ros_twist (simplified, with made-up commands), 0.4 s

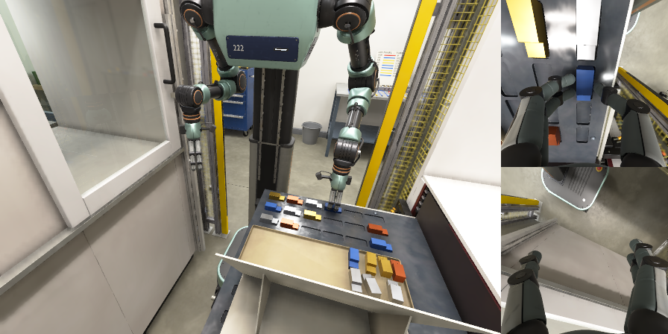R 206 -222 193, 0 0 -100, 85 52 0, 126, tips 0 -75 146, 12 74 147, -12 74 147. L 111 313 42, 0 0 -100, -100 -2 0, 27, tips 0 23 145, 12 -22 147, -12 -22 146. Base. Camera 888 231 620, -82 -27 -51, -33 94 2

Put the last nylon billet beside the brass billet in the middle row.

right_twist: {linear: {x: 0.000, y: 0.000, z: 0.000}, angular: {x: 0.00, y: 0.00, z: 0.00}}
right_gripper: {position: 0.126}
right_thumb: {thumb_x: 0.000, thumb_y: 0.000, thumb_z: 0.000}
right_index: {index_x: 0.000, index_y: 0.000, index_z: 0.000}
right_middle: {middle_x: 0.000, middle_y: 0.000, middle_z: 0.000}
left_twist: {linear: {x: 0.030, y: 0.010, z: 0.076}, angular: {x: 0.00, y: 0.00, z: -0.22}}
left_gripper: {position: 0.031}
left_thumb: {thumb_x: 0.000, thumb_y: 0.000, thumb_z: 0.000}
left_index: {index_x: 0.000, index_y: 0.000, index_z: 0.000}
left_middle: {middle_x: 0.000, middle_y: 0.000, middle_z: 0.000}
cmd_vel: {linear: {x: 0.000, y: 0.000}, angular: {z: 0.000}}
